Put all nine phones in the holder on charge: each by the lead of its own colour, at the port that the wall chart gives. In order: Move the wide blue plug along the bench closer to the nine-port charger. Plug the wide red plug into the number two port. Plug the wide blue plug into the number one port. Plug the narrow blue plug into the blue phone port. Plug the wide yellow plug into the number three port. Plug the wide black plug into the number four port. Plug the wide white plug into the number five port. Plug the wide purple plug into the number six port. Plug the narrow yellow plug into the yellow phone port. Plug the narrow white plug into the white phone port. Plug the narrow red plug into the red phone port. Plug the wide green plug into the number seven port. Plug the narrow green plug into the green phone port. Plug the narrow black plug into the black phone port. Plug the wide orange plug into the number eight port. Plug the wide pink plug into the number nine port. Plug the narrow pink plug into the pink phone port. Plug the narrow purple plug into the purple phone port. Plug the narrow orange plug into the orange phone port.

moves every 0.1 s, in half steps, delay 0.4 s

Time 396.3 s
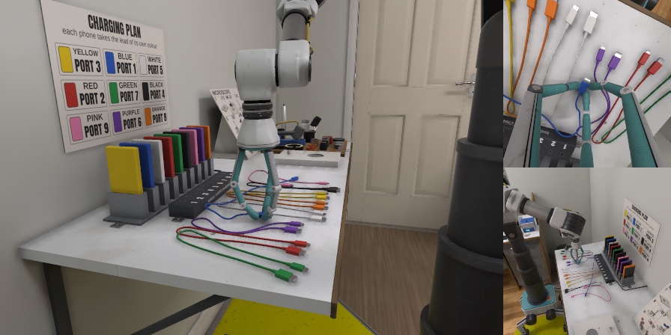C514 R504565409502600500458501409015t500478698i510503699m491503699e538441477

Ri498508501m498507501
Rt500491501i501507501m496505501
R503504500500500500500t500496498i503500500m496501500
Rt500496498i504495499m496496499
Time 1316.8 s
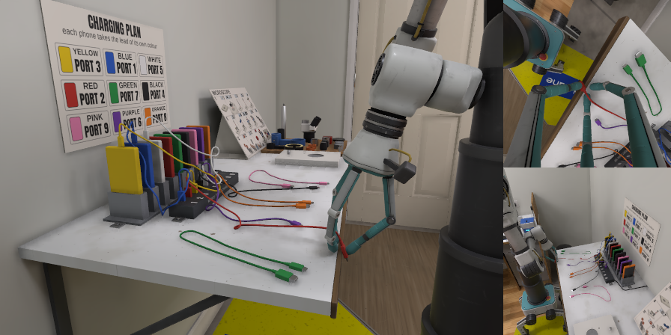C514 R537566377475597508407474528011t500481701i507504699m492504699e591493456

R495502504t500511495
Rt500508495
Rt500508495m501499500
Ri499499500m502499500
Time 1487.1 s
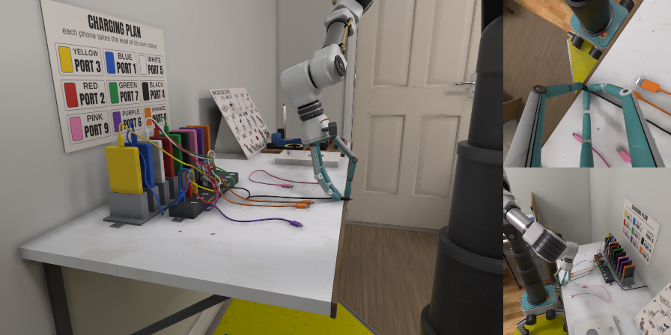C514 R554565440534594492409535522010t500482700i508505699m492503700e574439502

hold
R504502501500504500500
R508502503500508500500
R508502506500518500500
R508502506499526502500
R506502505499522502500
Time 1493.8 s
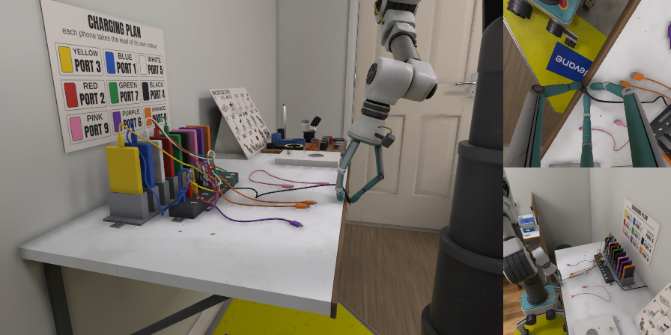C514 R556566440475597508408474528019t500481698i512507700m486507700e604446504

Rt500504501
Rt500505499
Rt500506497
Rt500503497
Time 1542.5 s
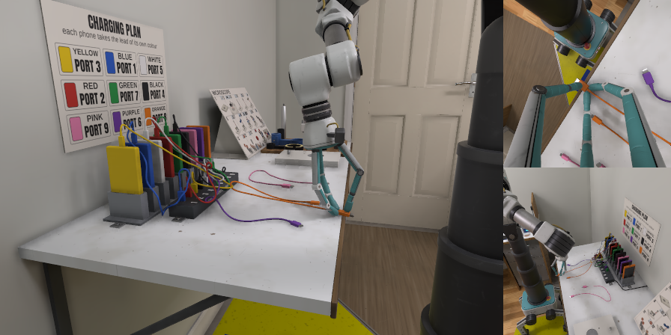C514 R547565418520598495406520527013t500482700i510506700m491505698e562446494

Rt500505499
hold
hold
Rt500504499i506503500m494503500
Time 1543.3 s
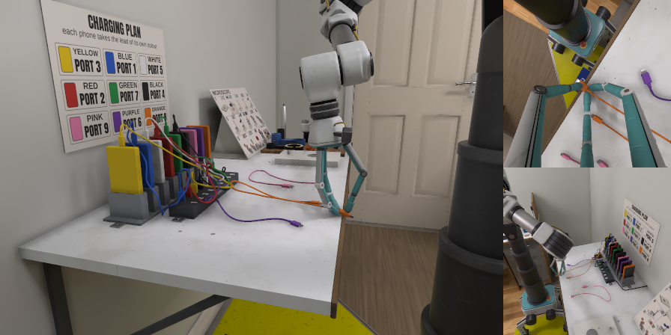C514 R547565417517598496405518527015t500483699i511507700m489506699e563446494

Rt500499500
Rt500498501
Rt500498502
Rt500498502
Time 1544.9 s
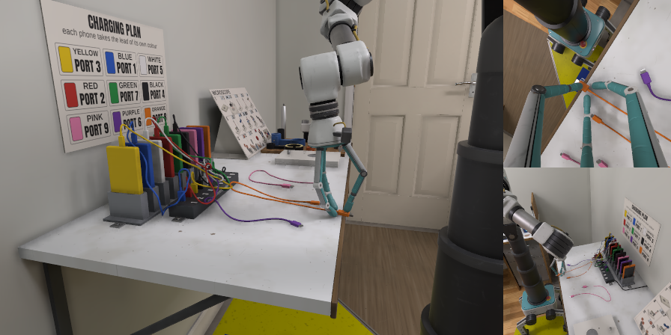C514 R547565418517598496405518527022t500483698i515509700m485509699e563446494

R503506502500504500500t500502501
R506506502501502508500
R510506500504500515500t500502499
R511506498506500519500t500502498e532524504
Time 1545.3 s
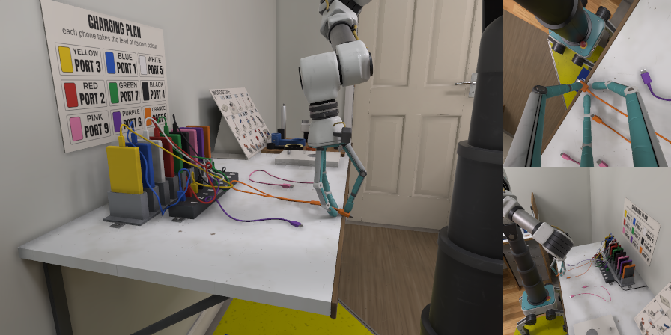C514 R547565417518598495406519528022t500483700i515509700m485509699e562446494

R511506498507500520500t500499498e538530503
R510506500507500520500t500499498e543532502
R511504498506500522500t500498499
R511504498506500525500t500499501
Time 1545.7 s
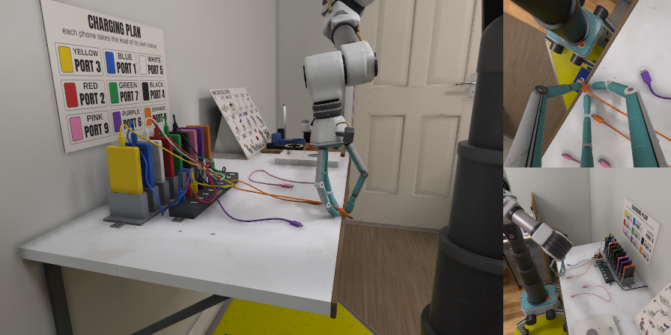C514 R548565417512599497405513528022t500483700i515509700m485509699e566448495

R513504500506500525500t500500502
R513504500506500525500t500504502e540530497
R511506498506500525500t500504502e548536496
R508506499508500526500t500505501e548538493
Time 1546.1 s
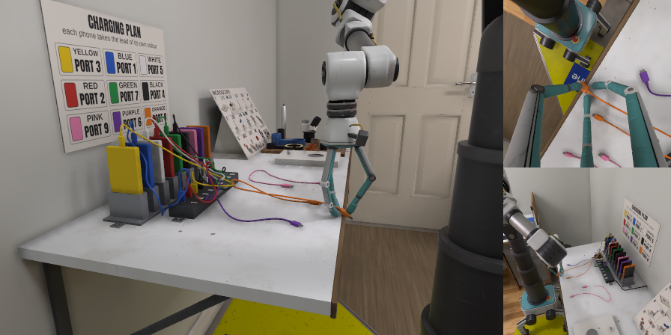C514 R548565417498600501404498529023t500481699i515509700m485509699e573453495

R507506500508500526500t500505499
R504506501508500523500t500505497
R503506502504500518500t500502498
Rt500501498
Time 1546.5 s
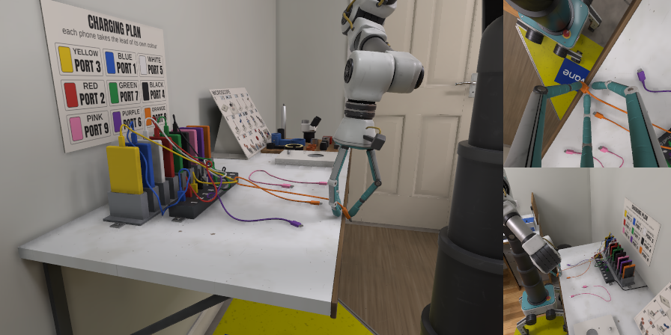C514 R549565417487599505405486528023t500482701i515509700m485509699e581458495

Rt500501498
hold
Rt500502500
Rt500502501
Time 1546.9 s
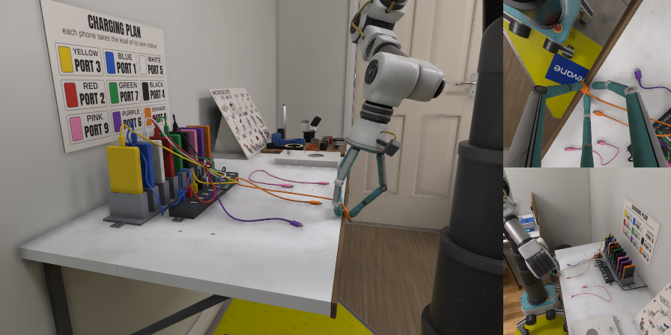C514 R550565417476597507407475528022t500482699i515509700m485509699e585462494

Rt500504502
Rt500504502
R498504503502502501500
hold
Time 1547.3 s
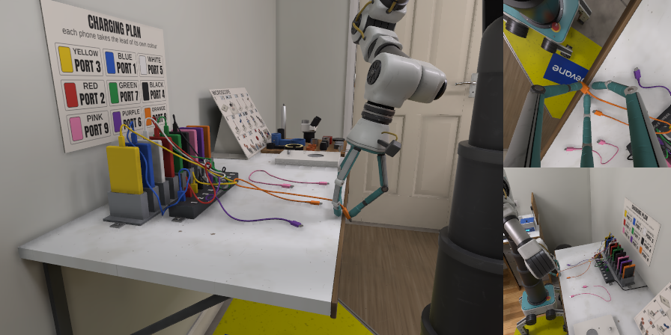C514 R549565417476597507407475528023t500482699i515509700m485509699e585462494

Rt500504498
Rt500502498
Rt500500498
R498504503t500500498
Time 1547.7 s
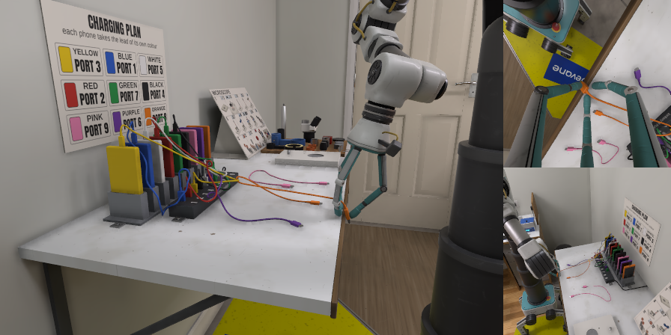C514 R550565417476597508407475528023t500482701i515509700m485509699e585462493

Rt500502498
Rt500503499
Rt500505500
Rt500505501
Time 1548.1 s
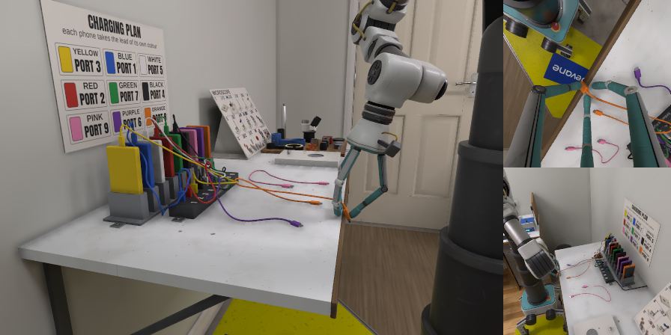C514 R549566417476597508408474528023t500481699i515509700m485509699e585462493

Rt500504502
hold
Rt500505500
Rt500506498
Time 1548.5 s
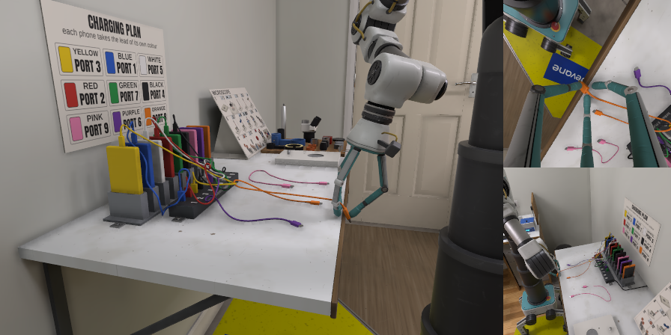C514 R549566417476597508408474528023t500482699i515509700m485509699e585462493

Rt500506497
Rt500503497
hold
Rt500502498
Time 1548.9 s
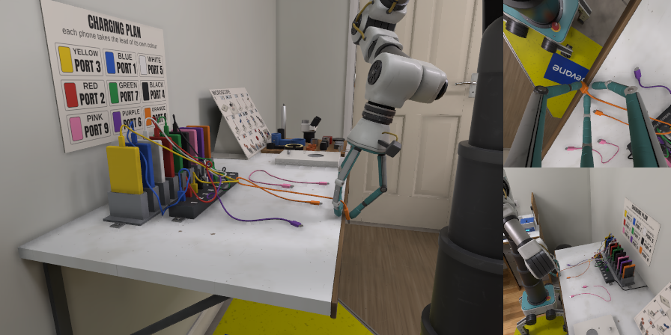C514 R550566417476597508408475528023t500482701i515509700m485509699e585462493

Rt500503499
Rt500504500
Rt500504502
hold
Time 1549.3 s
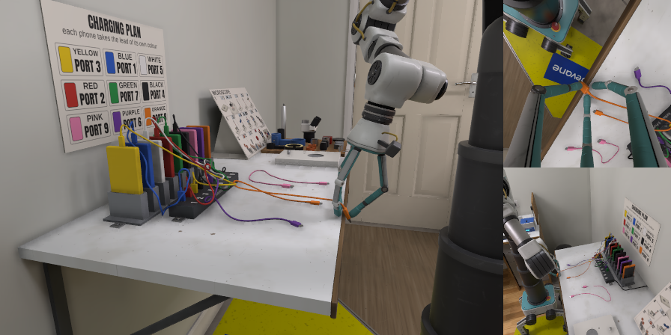C514 R549566417476597508408474528023t500482698i515509700m485509699e585462493

Rt500504501
Rt500505500
Rt500506498
Rt500505497
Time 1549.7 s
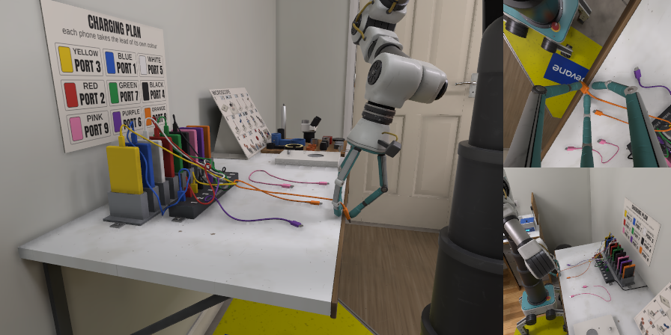C514 R550566417476597508408474528023t500482701i515509700m485509699e585462493

Rt500502498
Rt500502498
Rt500502498
Rt500503498
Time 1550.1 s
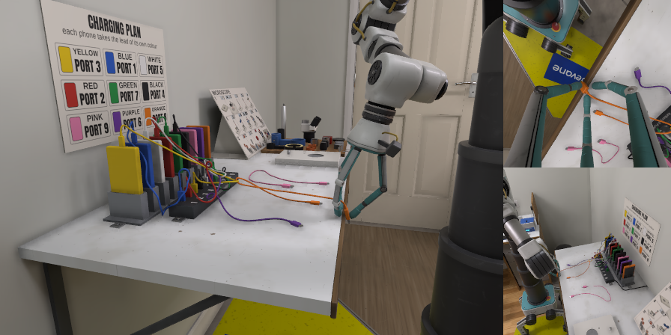C514 R550566417476597508408475528022t500482700i515509700m485509699e585462493

Rt500504499
Rt500505501
Rt500504502
Rt500504502
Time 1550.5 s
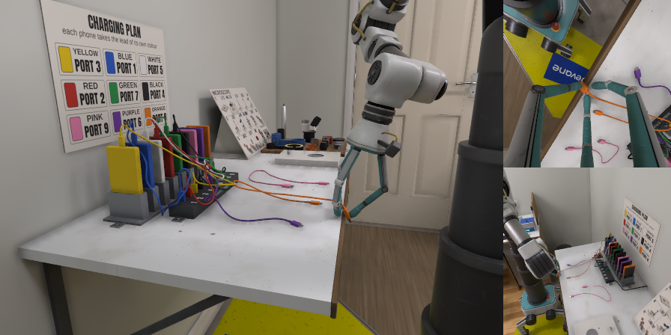C514 R549566417476597508408474528023t500482698i515509700m485509699e585462493

hold
Rt500505499
Rt500505497
Rt500502498
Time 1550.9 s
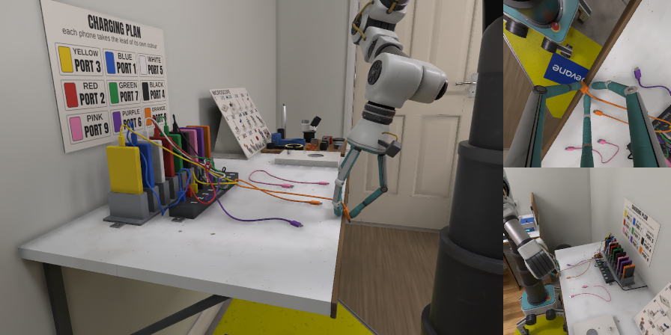C514 R550566417476597508408475528023t500481701i515509700m485509699e585462493

Rt500501498
Rt500502497
Rt500504498
Rt500505499
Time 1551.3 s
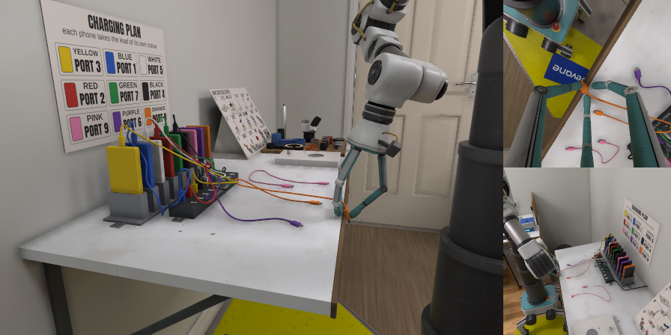C514 R550566417476597508408475528023t500481700i515509700m485509699e585462493

Rt500506501
Rt500504502
Rt500504502
hold
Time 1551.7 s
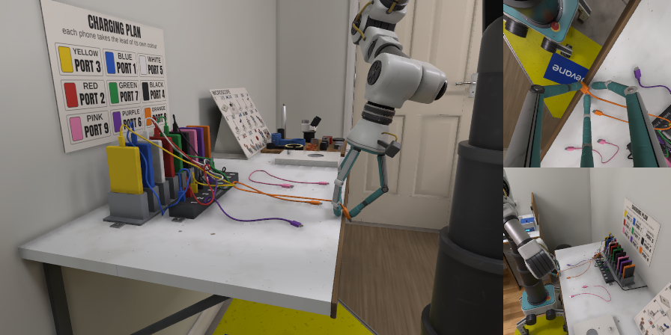C514 R549566417476597508408474528023t500482698i515509700m485509699e585462493

Rt500505499
Rt500504497
Rt500501498
Rt500500498
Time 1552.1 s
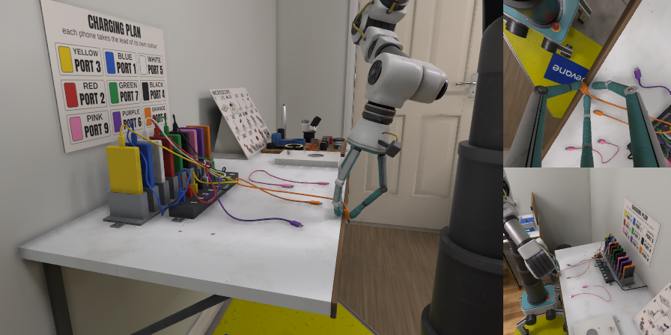C514 R550566417476597508408475528023t500481702i515509700m485509699e585462493

Rt500502498
Rt500504498
Rt500506499
Rt500507500
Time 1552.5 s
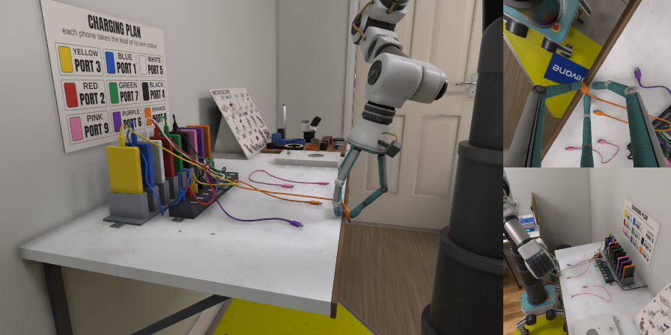C514 R549566417476597508408474528024t500480700i515509700m485509699e585462493

Rt500506501
hold
Rt500505500
hold
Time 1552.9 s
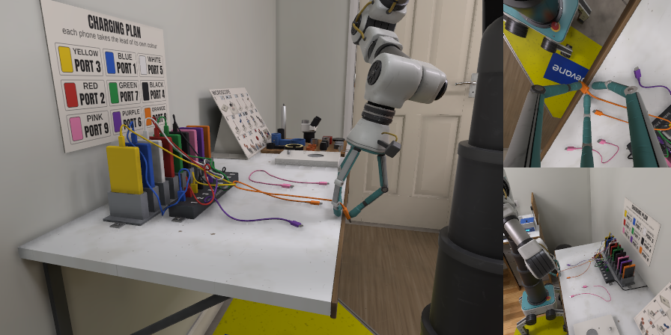C514 R549566417476597508408474528023t500482699i515509700m485509699e585462493

Rt500506498
Rt500505497
Rt500504497
hold
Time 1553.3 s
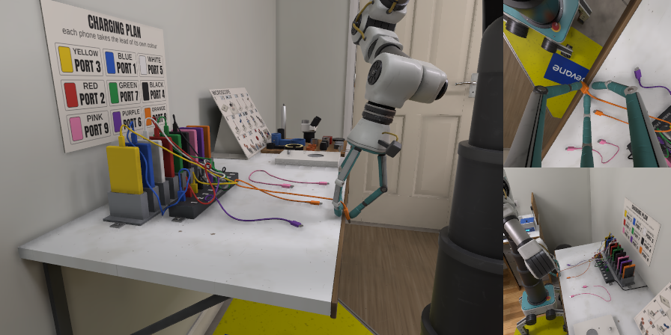C514 R550566417476597508408475528023t500482701i515509700m485509699e585462493

hold
Rt500503500
hold
Rt500504501
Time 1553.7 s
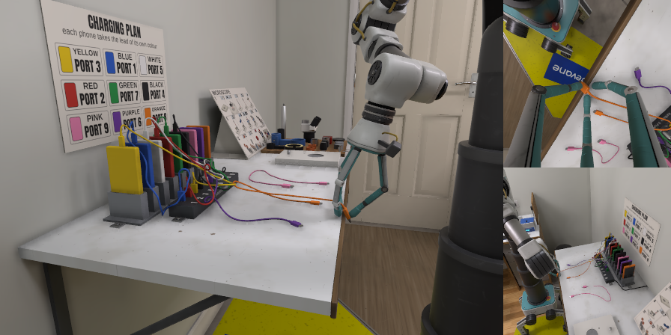C514 R550566417476597508408475528022t500482699i515509700m485509699e585462493

Rt500505501
hold
Rt500506499
Rt500507497
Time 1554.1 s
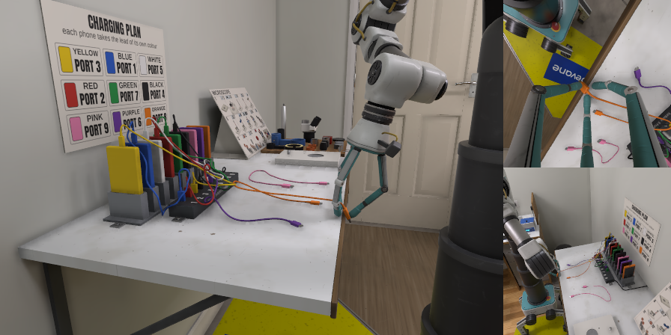C514 R550566417476597508408474528023t500481700i515509700m485509699e585462493

Rt500506497
Rt500504497
hold
hold
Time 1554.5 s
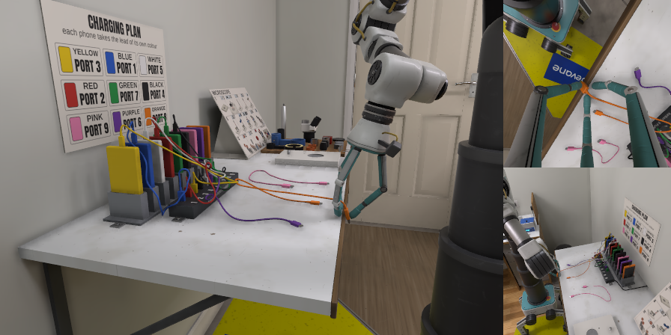C514 R550566417476597508408475528022t500482700i515509700m485509699e585462493

hold
Rt500504500
Rt500504501
Rt500505501i494497501m506497501
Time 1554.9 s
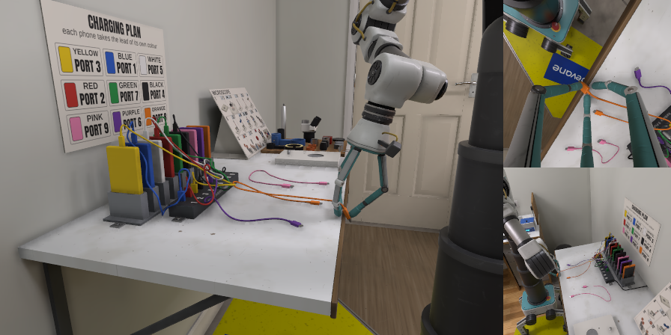C514 R550566417476597508408475528022t500482698i515509700m485509699e585462493

Rt500505501
Rt500507500i493496500m506496500
Rt500509498i494496499m505497499
Rt500512496
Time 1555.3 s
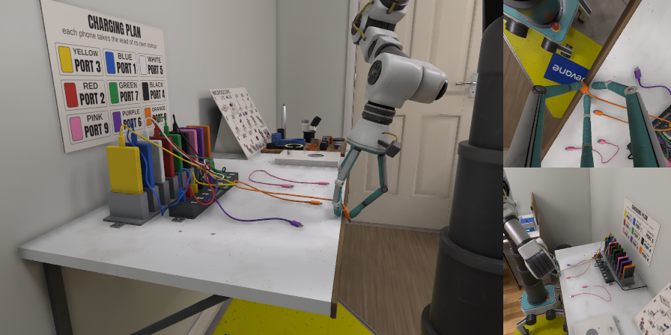C514 R550566417476597508408475528021t500482700i514508700m486508700e585462493

Rt500510497
Rt500509496
Ri497497499m502498500
Ri497496498m503497500
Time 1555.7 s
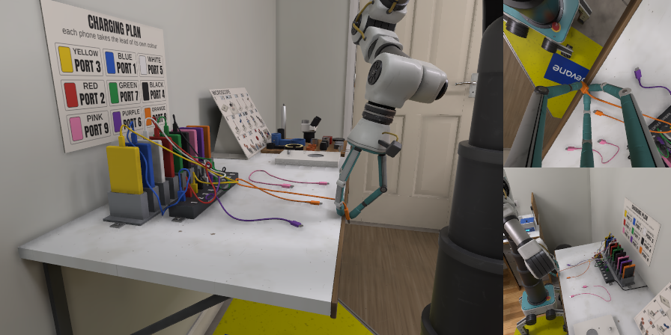C514 R550566417476597508407475528009t500483701i507504700m493504700e585462493

Rt500510497i496495498m504496500
Rt500511497i496495497m505495499
Rm505495497
hold
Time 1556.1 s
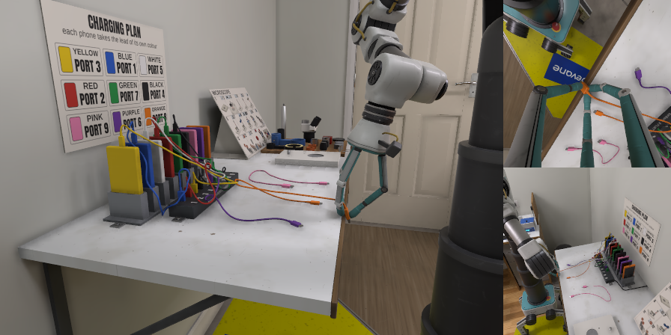C514 R550566417476597508407475528008t500483699i506504700m494504700e585462493

hold
Rt500503500i500501501m499501500
Rt500504500
R498502503501500506500t500506500
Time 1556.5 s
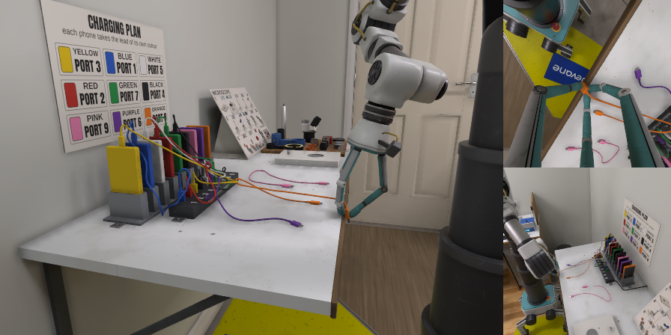C514 R550566417476597508408475528006t500483699i505503699m495502699e585462493

R499504502504500515500t500508499
R502506501506500519500t500511498e524522491
R500506500505500516500t500512496
hold
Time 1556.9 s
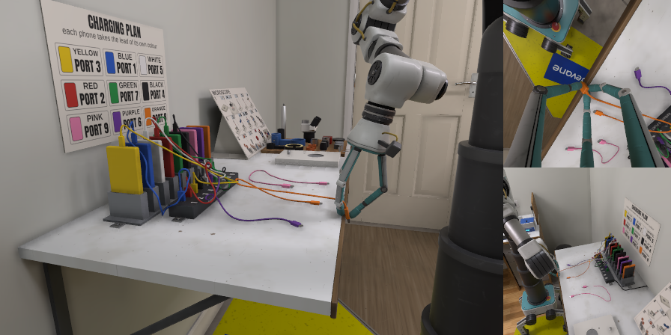C514 R550566417475597508408474528008t500482701i506504700m494503700e585462493

Ri499499499m501500499
Rt500510496i499497499m502499499
Rm503498499
Rt500507498i492495497m508495497
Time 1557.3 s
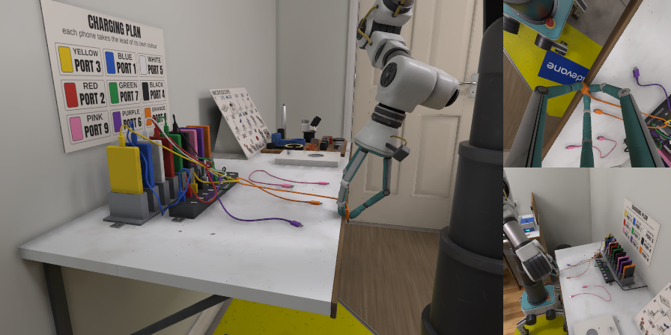C514 R550566416468594510410466527007t500484700i506504700m494504700e589465492

Rt500508498i491494496m509495496
Ri491495496
hold
R499502502
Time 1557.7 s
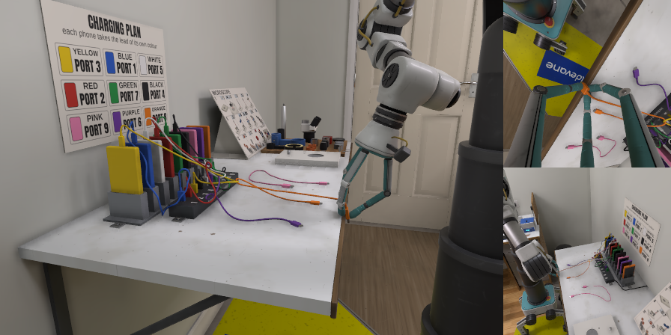C514 R550566416468594511410466527006t500484699i506503700m495503699e589465492

R504502501
R508498499
R508488499
R506474499m507496497
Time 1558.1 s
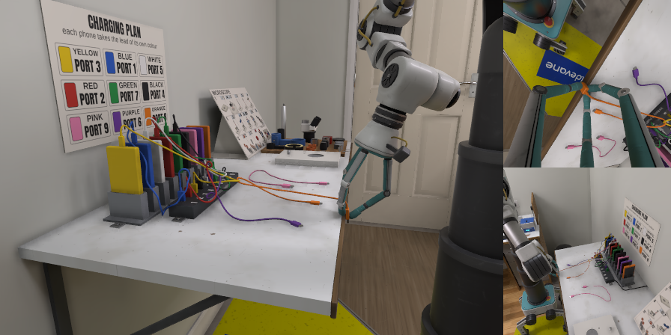C514 R550566417468594511410466527005t500483699i505502699m496502699e589465492

R499458502
R495456504
R496470502
Rt500508498i491494496m509494496
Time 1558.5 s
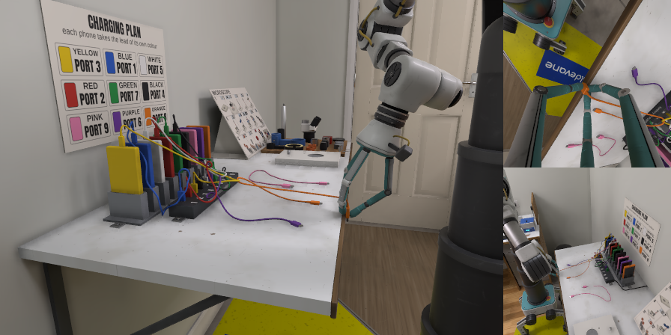C514 R550563416467594511410465527005t500485699i505503699m496503699e590465492

Rt500509497i489493495m510493495
Rt500510497i488492495m511493495
Rt500511496i487492494m513492494
R494492508500492500500t500512496i485491493m514491494
